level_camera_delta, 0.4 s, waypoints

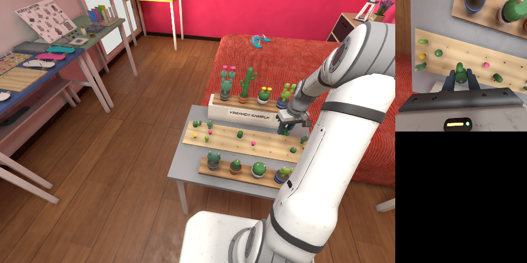R 392 609 507, 1 100 0, -99 1 -14, 27. Base. Camera 752, 0 77 64, 100 0 0

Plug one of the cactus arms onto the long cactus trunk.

R448490467500552501493 B500500500
